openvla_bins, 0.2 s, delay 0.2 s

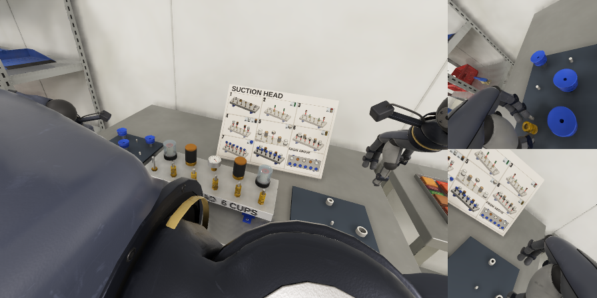R 359 54 482, -8 83 55, 32 -50 80, 52, tips 15 13 124, 24 80 126, 6 80 126, -10 40 66, -21 39 60. L -482 5 738, -8 83 56, 36 54 -76, 24, tips 15 -27 124, 24 -66 126, 7 -66 125, -10 -41 66, -21 -39 59. Base. Camera 489, 8 -83 -55

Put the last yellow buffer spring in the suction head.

128 128 128 128 128 128 138 128 128 128 128 128 128 128 128 128 128 128 128 128 128 128 128 128 128 128 128 128 60 128 127 128 128 130 128 128 130 128 128 128 128 128 128 128 128 128 128
